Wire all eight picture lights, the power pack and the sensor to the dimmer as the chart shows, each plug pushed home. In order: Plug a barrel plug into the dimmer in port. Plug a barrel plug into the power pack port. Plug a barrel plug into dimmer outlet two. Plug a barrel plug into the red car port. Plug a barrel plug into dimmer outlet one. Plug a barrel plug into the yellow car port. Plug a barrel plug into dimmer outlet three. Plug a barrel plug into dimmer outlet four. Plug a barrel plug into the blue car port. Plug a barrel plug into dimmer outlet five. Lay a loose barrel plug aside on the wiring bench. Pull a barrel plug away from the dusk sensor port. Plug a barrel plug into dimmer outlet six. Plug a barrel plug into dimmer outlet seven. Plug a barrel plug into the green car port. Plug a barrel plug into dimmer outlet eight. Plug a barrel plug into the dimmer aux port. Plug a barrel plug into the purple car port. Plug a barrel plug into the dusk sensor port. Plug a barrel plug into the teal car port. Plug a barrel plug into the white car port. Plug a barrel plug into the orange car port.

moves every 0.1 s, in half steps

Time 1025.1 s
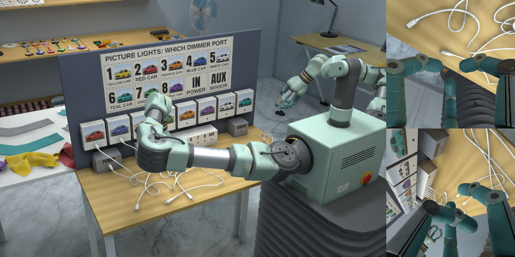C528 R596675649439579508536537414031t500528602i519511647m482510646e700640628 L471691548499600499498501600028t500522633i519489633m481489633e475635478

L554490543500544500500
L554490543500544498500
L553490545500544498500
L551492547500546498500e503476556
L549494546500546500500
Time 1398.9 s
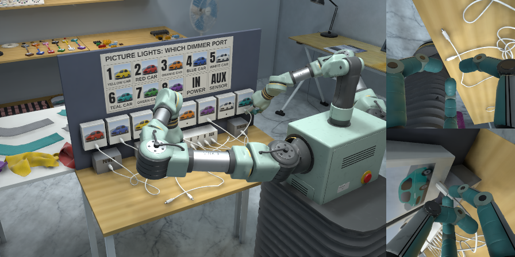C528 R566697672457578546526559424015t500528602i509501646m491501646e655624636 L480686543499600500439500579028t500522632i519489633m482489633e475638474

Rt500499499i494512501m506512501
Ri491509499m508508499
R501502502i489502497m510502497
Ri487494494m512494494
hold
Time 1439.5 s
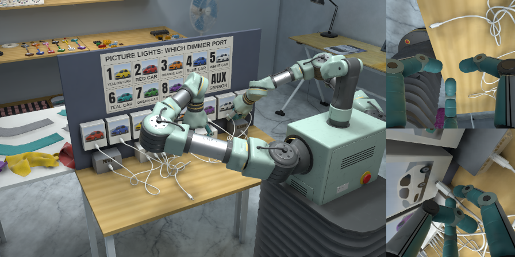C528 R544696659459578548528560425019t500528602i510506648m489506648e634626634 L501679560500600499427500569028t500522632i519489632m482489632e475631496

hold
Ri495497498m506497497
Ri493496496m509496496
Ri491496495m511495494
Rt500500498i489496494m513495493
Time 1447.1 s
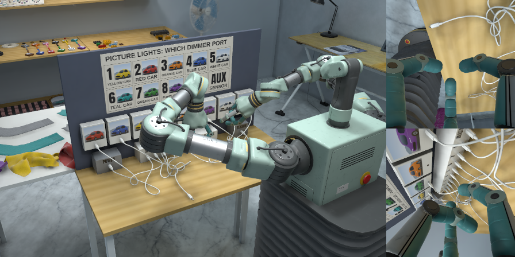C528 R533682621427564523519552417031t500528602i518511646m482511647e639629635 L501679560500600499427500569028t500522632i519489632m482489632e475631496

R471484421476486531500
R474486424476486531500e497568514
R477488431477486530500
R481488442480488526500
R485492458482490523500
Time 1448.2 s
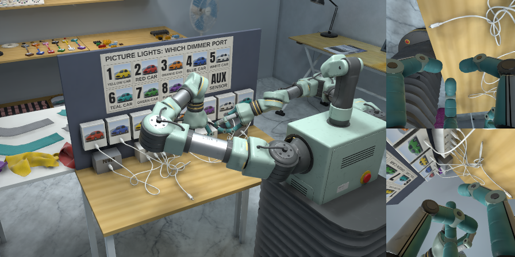C528 R526678603411546502517538409031t500528602i518511646m482511647e638648638 L501679560500600499427500568028t500522632i519489632m482489632e475631496

L502498492500480500500
L501502488500470500500
L497506485500464500500
L498510483502460500500
L498514483501458502500
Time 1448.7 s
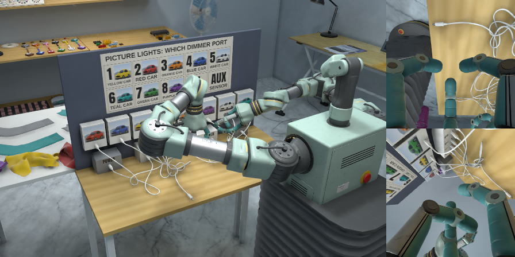C528 R526678603411546502517538409031t500528602i518511646m482511647e638648638 L501680557500600500412500548028t500522632i519489632m482489632e474633494

L500518484500458502500
L500522484500458500500
L500528484500458500500
L498534483500458500500
L498538483500458500500
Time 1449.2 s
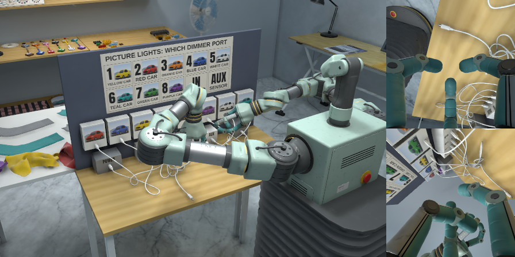C528 R526678603411546502517538409031t500528602i518511646m482511647e638648638 L500687553500600499401500516028t500522632i519489632m482489632e473638490

L498542483500458500500
L500548484500458500500
L500552482500458500500
L500558482500458502500
L501562480500458502500e500528484
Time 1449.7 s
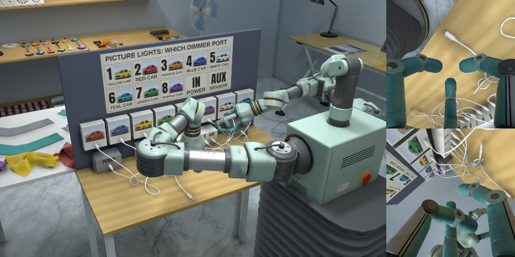C528 R526678603411546502517538409031t500528602i518511646m482511647e638648638 L499699549500600499401499483028t500522632i519489632m482489632e473645486

L500566482500458500500
L498568481502458500500
L498576481502460500500
L500582484502462500500
L501580486500470500500
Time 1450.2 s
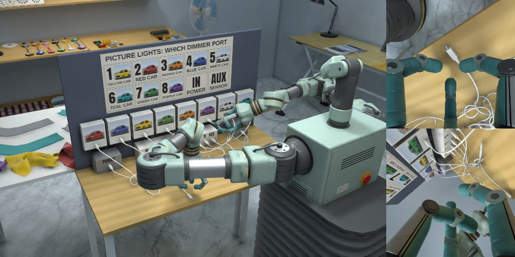C528 R526678603411546502517538409031t500528602i518511646m482511647e638649638 L498717546500600500412500453028t500522632i519489632m482489632e473653481

L502566490500478500500
L501540494
L503516497
hold
hold
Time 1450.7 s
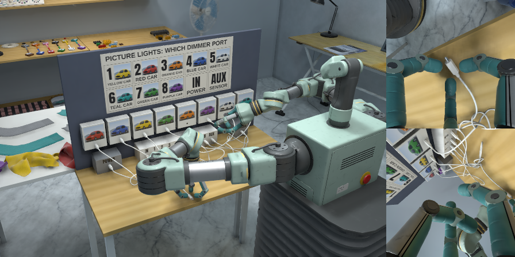C528 R526678603411546502517538409031t500528602i518511646m482511647e638649638 L498724545500600500415500447028t500522632i519489632m482489632e473657480

hold
L504506501
L505516503
L507520504
L506518501
L502510499
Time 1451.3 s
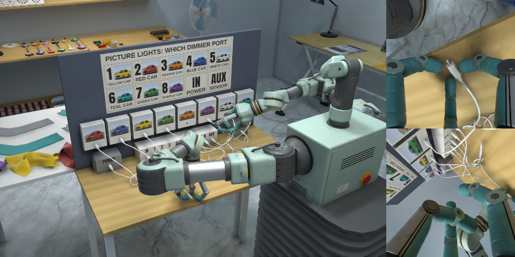C528 R526679603411546502517538409031t500528603i518511646m482511647e638649638 L499728545500600499415500447028t500522632i519489632m482489632e473658481

L500506498
L500502498500498500500
hold
hold
Lm499500500
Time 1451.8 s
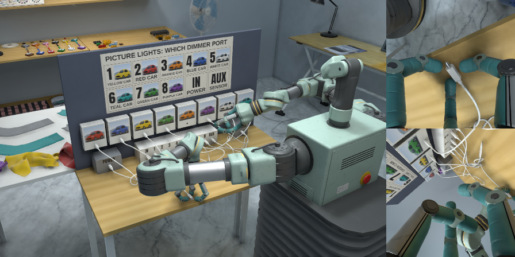C528 R526678603411546502517538409031t500528602i518511646m482511647e638649638 L499729545500600500415500447028t500522632i519489632m482489632e473659481

hold
Lt500495500i497502500m503502500
Li496502500
hold
Lt500496500i496502500m504502500
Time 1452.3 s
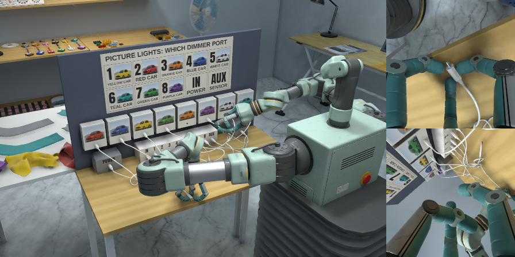C528 R526678603411546502517538409031t500528602i518511646m482511647e638649638 L499729545500600499415500447021t500518632i516491632m484491632e473659481

Li496502501
Lt500497501m504502501
Lt500501500i500501500m500501500
Lt500499499i498502498m502502498
L502498500t500498498i496502497m503503497
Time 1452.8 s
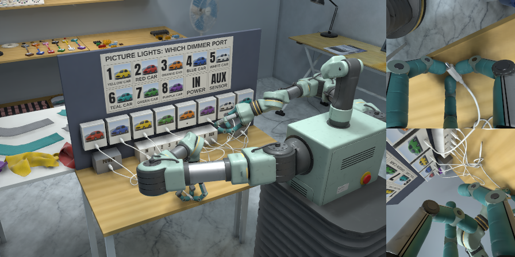C528 R526678603411546502517538409031t500528602i518511646m482511647e638649638 L499729545500600499415500447016t500517633i514492632m486492632e473659481

L502490500t500497498
L502482500t500496498i496502498
L502476499t500497499i498503499m501501500
L502474499i499503499
L504474499m500501500
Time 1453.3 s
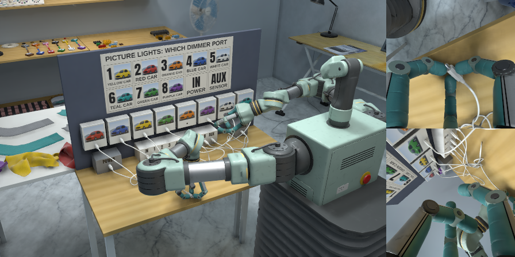C528 R526678603411546502517538409031t500528603i518511646m482511647e638649638 L499726545500600499415500447014t500516632i512492632m488493631e473658480

L504474501
hold
hold
L502496499
hold
hold
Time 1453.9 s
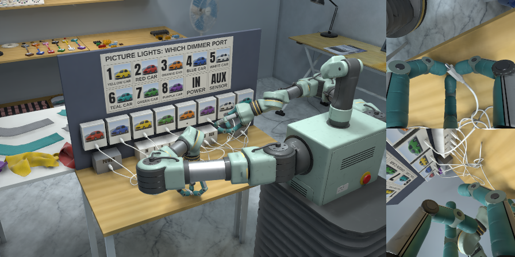C528 R526678603411546502517538409031t500528602i518511646m482511647e638649638 L499723545500600499415500447014t500516632i512493632m488493632e473657480

L491494494500508502500
L480492487500514502500
L468488480500522500500
L460488476500528500500
L453486473500530500500
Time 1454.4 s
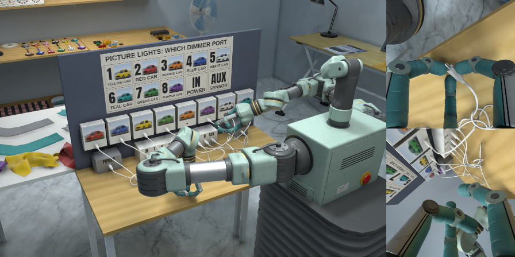C528 R526678603411546502517538409031t500528602i518511646m482511647e638649638 L494722542500600499410499457014t500516632i512493632m488493632e474655475

L453486473500532500500
L453488471500532500500
L453490471500532500500
L451490470500532502500
L451488472500532502500t500497498i500503499m499501501
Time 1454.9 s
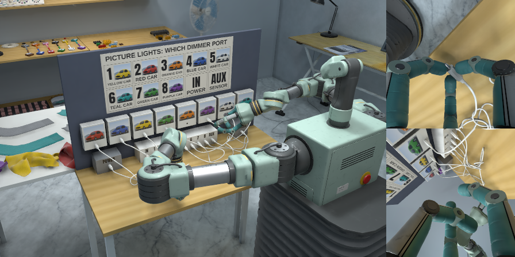C528 R526678603411546502517538409031t500528602i518511646m482511647e638649638 L482720536500600499402500481014t500516632i512493632m488493632e476654466

L453490473500534502500
L453492473500534500500i499503499m500502500
L453492473500534500500t500496497i498503498m501502499
L451490474500532500500t500495497i497504498m502503498
L451490474500532502500
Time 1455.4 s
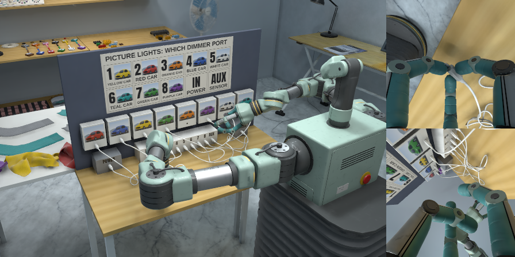C528 R526678603411546502517538409031t500528603i518511646m482511647e638649638 L471718530500600500400500507013t500516632i512493632m488493632e478653460

L450492476500532502500t500496498
L450494476500534502500m501503499
L452494477500532500500
L460494478500528500500i498503498
L469494483500522500500
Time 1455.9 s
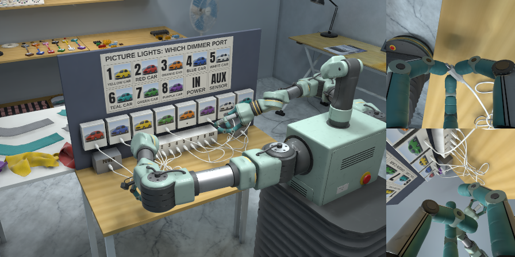C528 R526679603411546502517538409031t500528602i518511646m482511647e638649638 L459717524500600500405500532013t500516632i512493632m488493632e479653457

L482494490500514502500m501502499
hold
L500496498
L502498499500500500500
hold
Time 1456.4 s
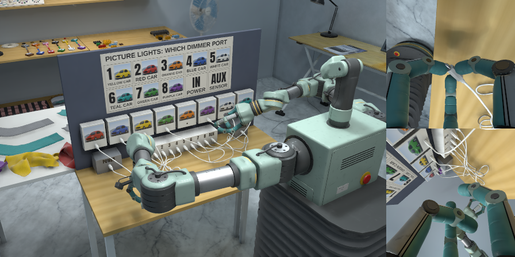C528 R526678603411546502517538409031t500528602i518511646m482511647e638649638 L457717523499600499407499538013t500516632i512493632m488493632e479653456

hold
hold
L497496493500502500500
L491494488500504500500
L485494478500508500500
L482492473500510500500
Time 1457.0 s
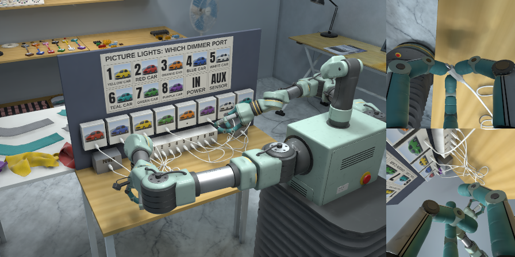C528 R526678603411546502517538409031t500528602i518511646m482511647e638649638 L455717521500600499408500540013t500516632i512493632m488493632e480653455

L480492471500510500500
L479492468500510500500
L479492468500510500500
L479494468500510500500
L482494473500510502500
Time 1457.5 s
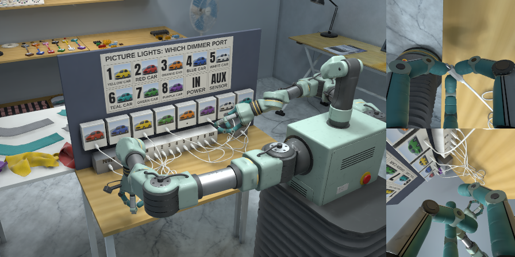C528 R526678603411546502517538409031t500528603i518511646m482511647e638649638 L450716514500600499412500547013t500516632i512493632m488493632e482653451

L485494478500508502500
hold
hold
hold
hold
hold
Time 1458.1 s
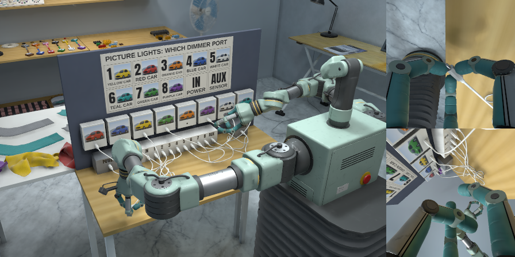C528 R526679603411546502517538409031t500528602i518511646m482511647e638649638 L448716512499600499414500550013t500516632i512493632m488493632e482653450

L506484508500502500500
L512472519500504500500
L518456531500508500500
L522448538500510500500
L525442543500512500500
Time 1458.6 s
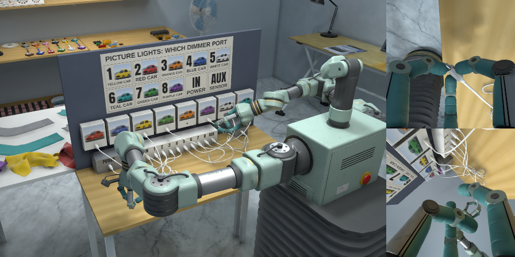C528 R526678603411546502517538409031t500528602i518511646m482511647e638649638 L450710516499600499416500554013t500516632i512493632m488493632e481652453

L528442548500514500500e483484539
L528444548500516500500
L528446548500516500500
L530450548500518500500
L533448551500520500500e487480548
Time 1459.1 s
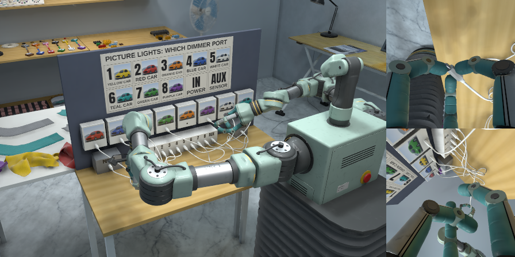C528 R526679603411546502517538409031t500528602i518511646m482511647e638648638 L455698527499600499423500563013t500516632i512493632m488493632e478649461

L536450549500522500500
L536450549502522500500
L538452548503524503500
L538452548505526503500
L540454548507528506500
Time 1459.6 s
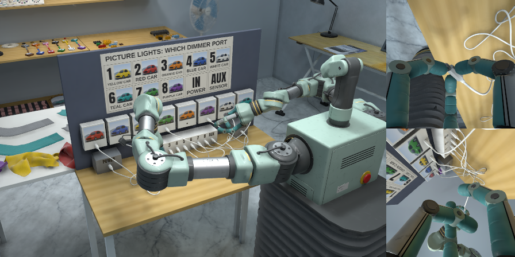C528 R526678603411546502517538409031t500528603i518511646m482511647e638649638 L463687539498600501436497577013t500516632i512493632m488493632e475644470

L540456548509530506500
L542458551509532506500
L542462549511532505500
L542468549511532505500
L542474549513532505500
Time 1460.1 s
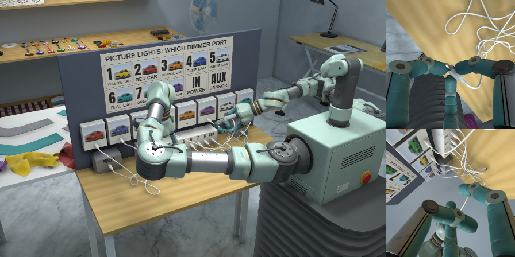C528 R526678603411546502517538409031t500528602i518511646m482511647e638649638 L471679550495599510456489589013t500516632i512493632m488493632e474641477

L542482549513532505500
L542490549514532503500
L540496548514532503500
L538498548516532504500e499500522
L539498546518532502500
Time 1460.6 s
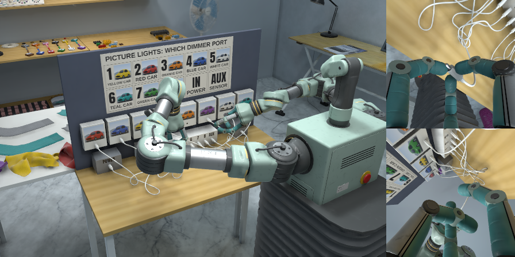C528 R526679603411546502517538409031t500528602i518511646m482511647e638649638 L480677562495598521481478596013t500516632i512493632m488493632e473640483

L537500543518532502500
L535500543518532500500
L535500543518530500500
L533502543519530498500
L533502543519530498500
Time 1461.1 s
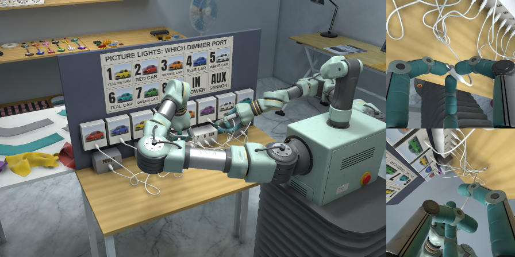C528 R526678603411546502517538409031t500528603i518511646m482511647e638649638 L488678573501594535504465594013t500516632i512493632m488493632e473642486

L531504542519530498500
L531504542519530496500
L529506544517530496500
L529506544517530496500
L529508544518532494500
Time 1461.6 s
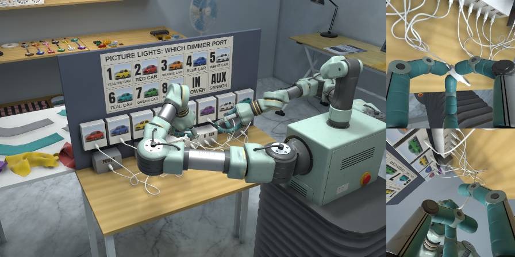C528 R526678603411546502517538409031t500528602i518511646m482511647e638649638 L494680583513588546525452584013t500516632i512493632m488493632e472646490

L527510543518530494500
L525512543516530491500
L527516545516530491500
L525520545516532491500
L525522545516530491500
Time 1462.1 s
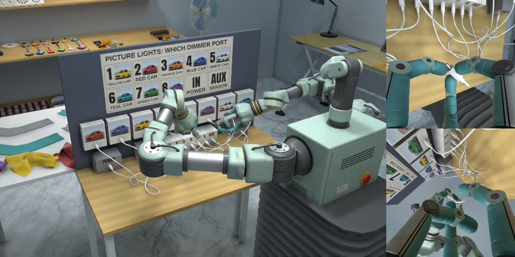C528 R526678603411546502517538409031t500528602i518511646m482511647e638649638 L500683594530580551540440569013t500516632i512493632m488493632e472652496

L523522544515530489500
L523522544515530489500
L518520539512526491500
L515518532510520492500
L510510519505512495500
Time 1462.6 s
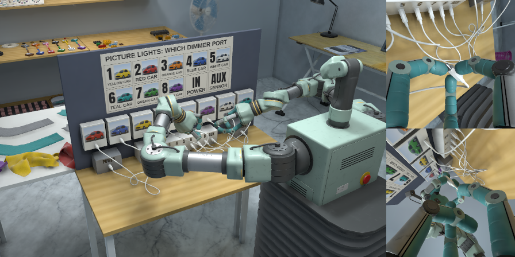C528 R526679603411546502517538409031t500528602i518511646m482511647e638649638 L504688603547572551549431553013t500516632i512493632m488493632e473659504

hold
hold
hold
hold
R492502498501498502500
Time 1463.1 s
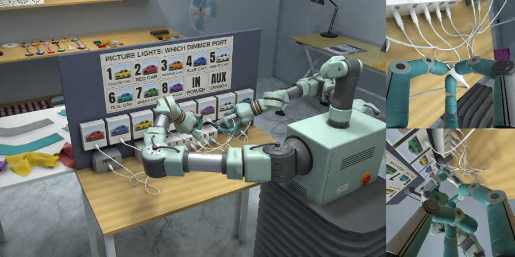C528 R526678603411546502517538409031t500528603i518511646m482511647e638649638 L505689604549571550549430551013t500516632i512493632m488493632e473659505

R482508498e484508498
R470512497503496505500
R465514500503496505500
R461520501503496503500 Li499503499m501503499
R458518503503498503500
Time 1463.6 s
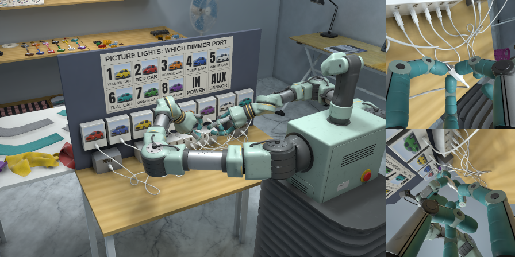C528 R518682603410543500519540410031t500528602i518511646m482511647e633652637 L505689604549571550549430551013t500516632i512493632m488493632e474658505

R458516503
R460516503
R464512504e469508491
R472508506
R485506505500500500500
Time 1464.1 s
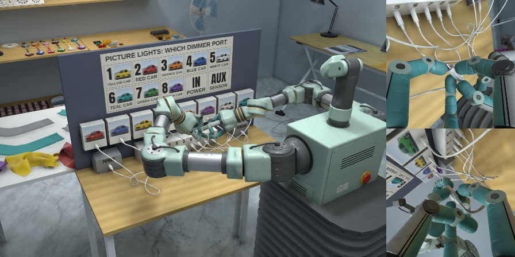C528 R509686604410543500519541411031t500528602i518511646m482511647e626655635 L505689604549571550549430551013t500516632i512493632m488493632e473659505

hold
hold
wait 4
R502498499
hold
hold
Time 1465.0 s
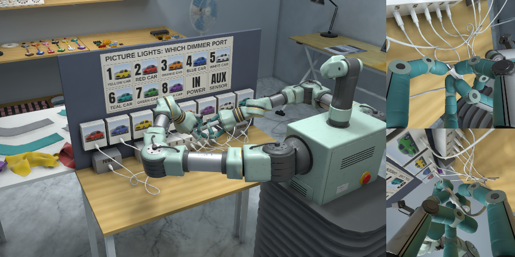C528 R508686604410543500519541411031t500528602i518511646m482511647e625655635 L505689604549571550549430551013t500516632i512493632m488493632e473659505

hold
Ri496497501m504497501
hold
Ri495497501m505497501
Ri495497500m505497500
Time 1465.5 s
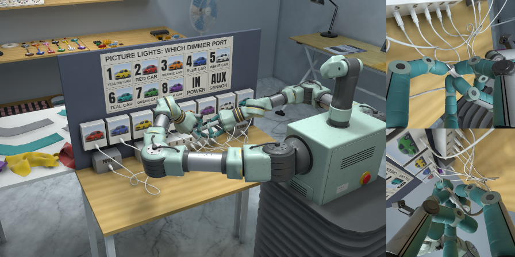C528 R508686604410543500519541411027t500528602i515509647m484509648e625655635 L505689604549571550549430551013t500516632i512493632m488493632e473659505

Ri495497500m505498500
Ri494497499m505498500
Ri495497499m506497500
Ri493496498m506497499
hold
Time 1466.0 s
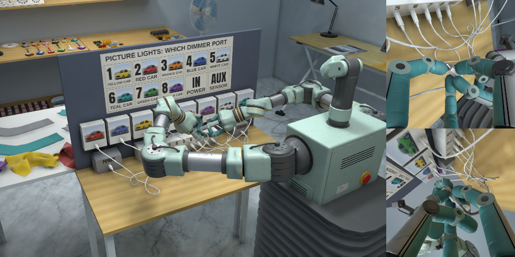C528 R508686604410543500519541411021t500528602i510505648m486507651e625655635 L505689604549571550549430551013t500516632i512493632m488493632e473659505

Ri492497498
Ri491497496
Ri489496495
Ri489497495
Li499502499m500502499
Lt500499500i499501500m500501500
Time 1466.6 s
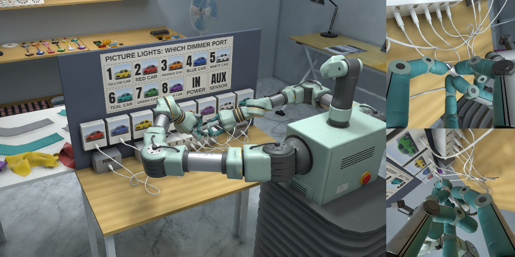C528 R508686604410543500519541411020t500528603i508504648m485507651e625655635 L505689604549571550549430551013t500516632i512493632m488493632e473659505

Lt500501500i501500500m499500500
Lt500502500i502499500m498499500
Lt500504500i503498500m496498500
Lt500504500i504498500m495498500
Lt500506500i505497499m494497500
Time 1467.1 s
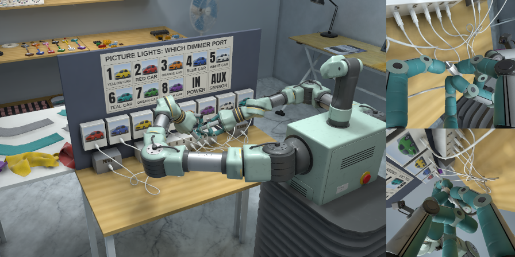C528 R508686604410543500519541411020t500528602i507503647m484507651e625655635 L505689604549571550549430551021t500520633i516492633m485491632e473659505

Lt500503500i504498500
Lt500501500i502498500
hold
hold
hold
L499496506
